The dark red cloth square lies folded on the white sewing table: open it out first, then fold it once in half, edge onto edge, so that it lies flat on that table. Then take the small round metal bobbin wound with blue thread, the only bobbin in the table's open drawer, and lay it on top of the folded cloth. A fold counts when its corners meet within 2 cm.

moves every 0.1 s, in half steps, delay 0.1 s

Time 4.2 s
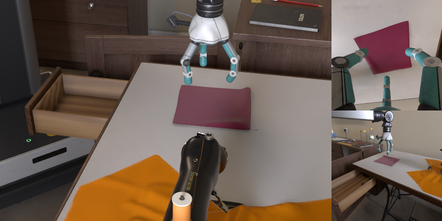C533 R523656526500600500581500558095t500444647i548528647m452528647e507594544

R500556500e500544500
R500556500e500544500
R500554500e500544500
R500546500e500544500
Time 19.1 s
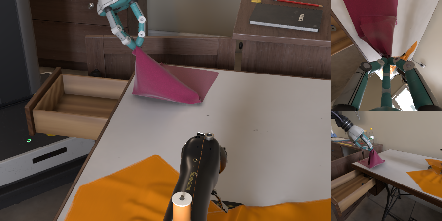C533 R479641532539578451541437434000t500494647i508506647m494502646e442593580

R500540431529500523500
R505536439530500525500
R508532445530500525500
R508528447530500525500
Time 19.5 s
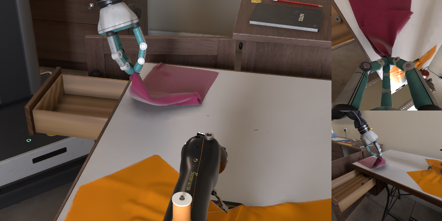C533 R480649518525592469550461423000t500494647i508506647m494502646e453593555

R507524449531500524500
R509518453529500523500
R510510457526500522500
R508504467523500519500
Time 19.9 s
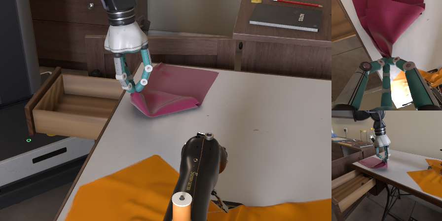C533 R481654508508599490554487417000t500494647i508506647m494502646e464593533

R505502474516500513500
R502500488507500508500
R501500497
hold
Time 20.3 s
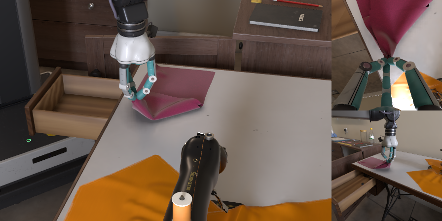C533 R481655504500600500555500416000t500494647i508506647m494503646e469593525

R500500500
R500502500
R500510500e497510499
R500526500e497526499
R500542500e497538499
